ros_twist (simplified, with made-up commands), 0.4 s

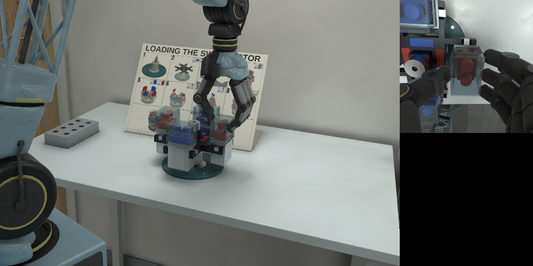R 625 -9 150, 1 -3 -100, 33 -95 3, 41, tips 0 -33 175, 30 31 178, 0 31 178, -30 31 178. Base. Camera -213 -663 514, 70 61 -36, 67 -74 3

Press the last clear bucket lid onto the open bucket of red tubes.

twist: {linear: {x: 0.001, y: -0.001, z: -0.004}, angular: {x: 0.00, y: 0.00, z: 0.00}}
gripper: {position: 0.026}
thumb: {thumb_x: 0.000, thumb_y: 0.000, thumb_z: 0.000}
index: {index_x: 0.000, index_y: 0.000, index_z: 0.000}
middle: {middle_x: 0.000, middle_y: 0.000, middle_z: 0.000}
ring: {ring_x: 0.000, ring_y: 0.000, ring_z: 0.000}
cmd_vel: {linear: {x: 0.000, y: 0.000}, angular: {z: 0.000}}
